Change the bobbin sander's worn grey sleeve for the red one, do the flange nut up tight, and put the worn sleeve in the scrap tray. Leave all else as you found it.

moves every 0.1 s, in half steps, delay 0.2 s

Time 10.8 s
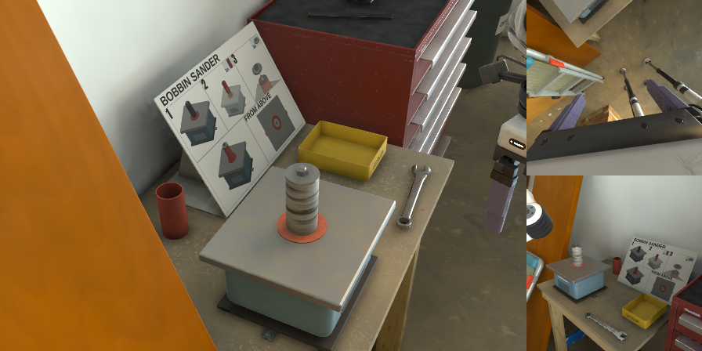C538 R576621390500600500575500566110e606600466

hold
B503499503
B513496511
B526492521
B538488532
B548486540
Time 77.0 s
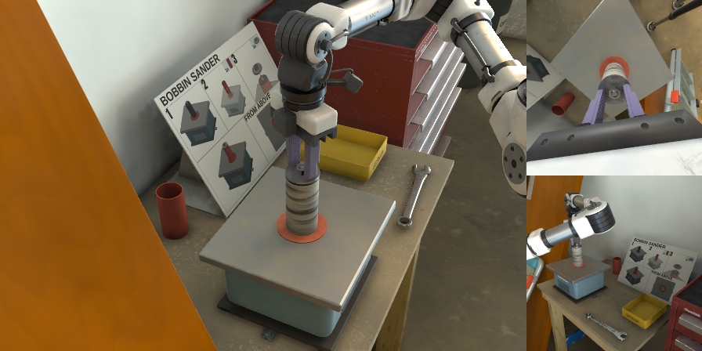C538 R512650448500600500549500413033e578599510

R500502500500612500500e503494499
R500500500500612500500e501498498
R500498500500612500500e497502501
R500500500500612500500e498502499
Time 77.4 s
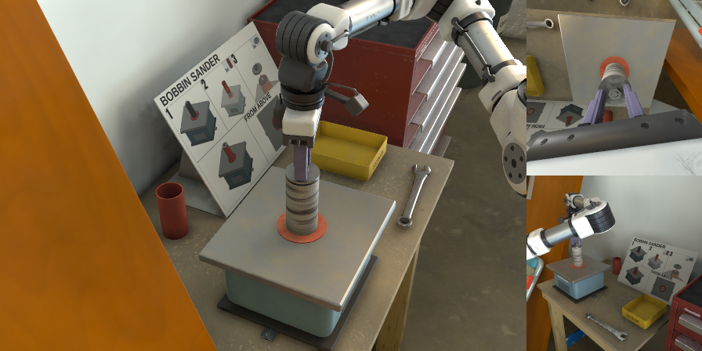C538 R512650448500600500471500404033e578599510

R500502500500612500500e496508501
R500502500501612498500e501496498
R500500500500612500500e498500499
R500498500500604500500e503490497
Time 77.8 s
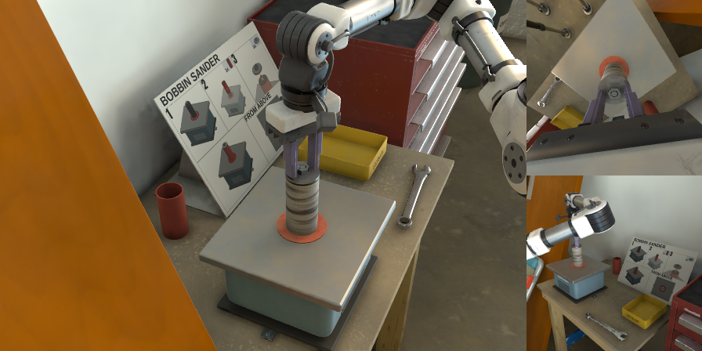C538 R512650448500600500411500454033e578600510

R501500498500566500500
R500500500500526500500
hold
R500500500500500500467
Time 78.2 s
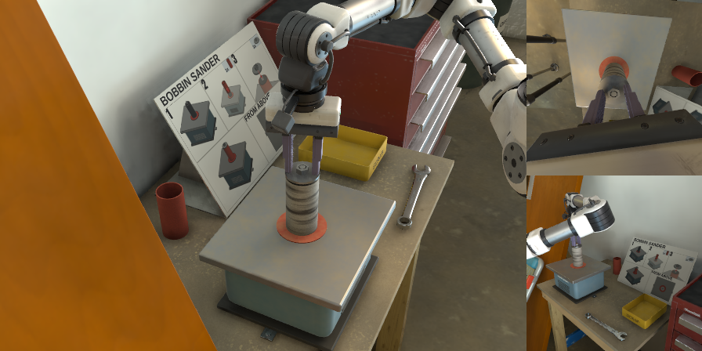C538 R512650448500600500402500520033e579598509

R500500500
hold
hold
hold
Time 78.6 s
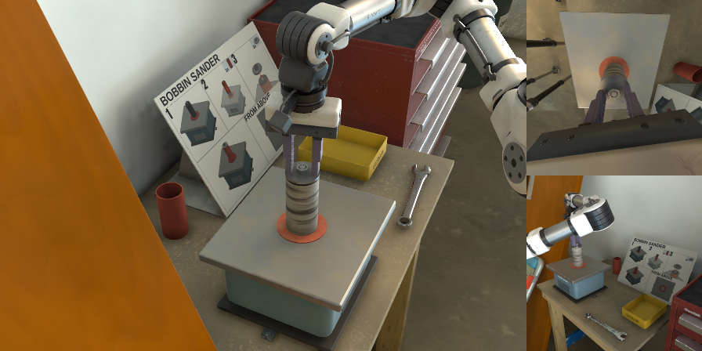C538 R512650448500600500403500522025e579598509

hold
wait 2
R500500500500456500500
R500500500500410500500e481546513
R500500500500390500500
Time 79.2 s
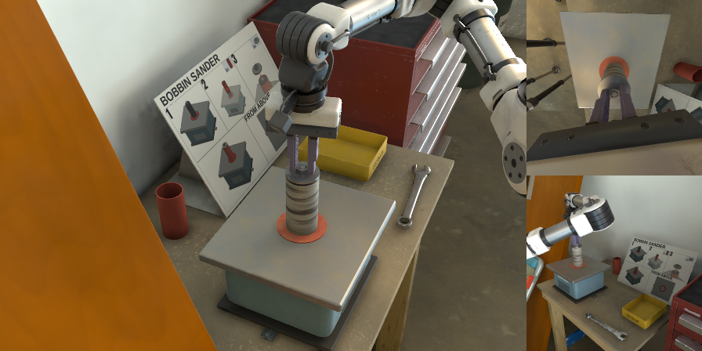C538 R512650448500600500402500520018e579598509

R500500500500388500500
R500500500500388500500e491522503
R500498500500388500500e495514503
R500498500500388500500e503496499
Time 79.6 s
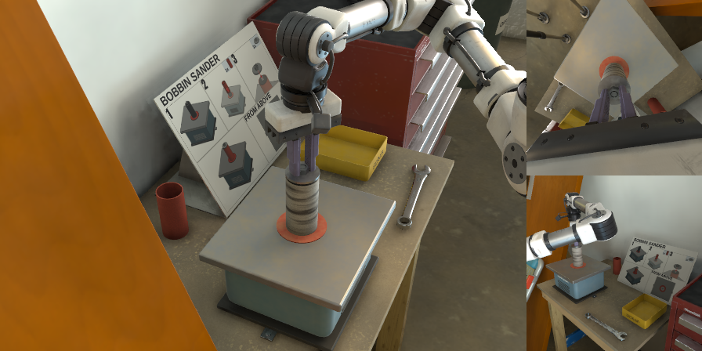C538 R512650448500600500416500445018e575607511

R500498500500388500500
R501498503500388500500e503496499
R501498503500388500500e499502502
R501498503500388500500e504492499
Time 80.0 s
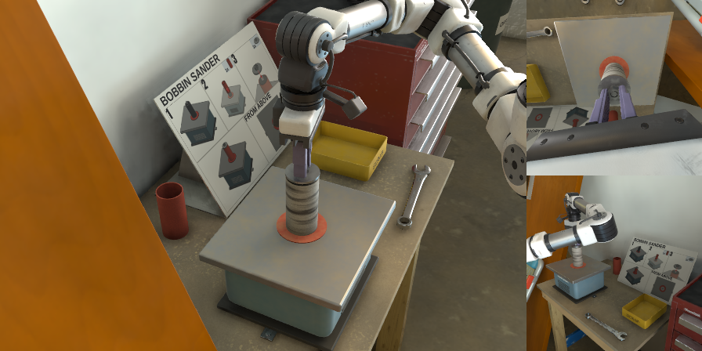C538 R512650448500600500481500402018e574609511

R501498503500388500500e498504499
R501498503500388500500e503496499
R501498503500388500500e497504501
R501498503500388500500e503494499
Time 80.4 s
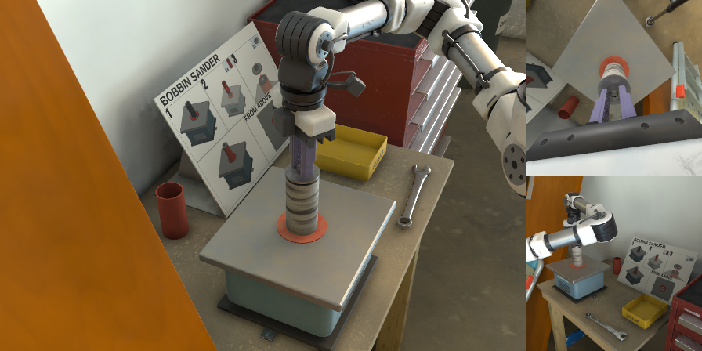C538 R512650448500600500558500418018e574608511

R501498503500388500500e498504499
R501498503500388500500e503496499
R501498503500388500500e499504502
R501498503500388500500e504496499
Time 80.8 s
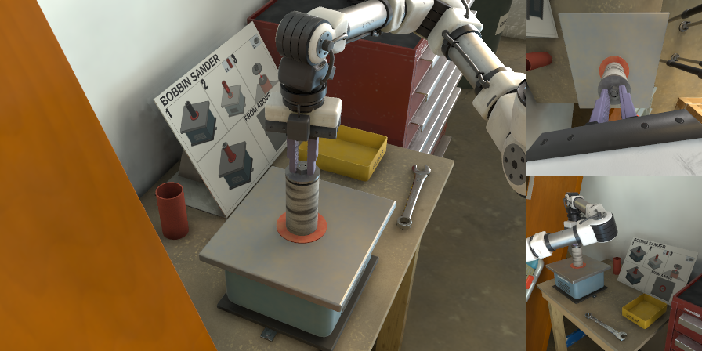C538 R512650448500600500599500485018e574609511

R501498503500388500500e503498499
R501498503500388500500e504492499
R501496503500388500500e499500502
R499496502500388500500e502496501
